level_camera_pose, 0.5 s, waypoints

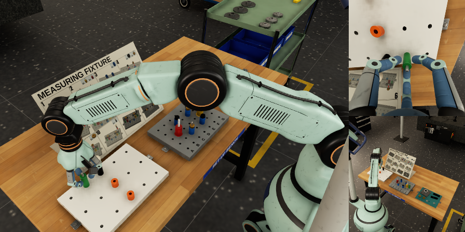R -268 711 483, 0 100 0, -96 0 -29, 27, tips 0 -22 146, 19 11 146, -19 11 146. Base. Camera 1619, 1 69 73, 100 -1 0
R433678371500600500404500471027t500500500i500500500m500500500 B500500500

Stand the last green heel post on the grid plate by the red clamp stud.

R433678371500600500404500471013t500506500i494497500m508496500
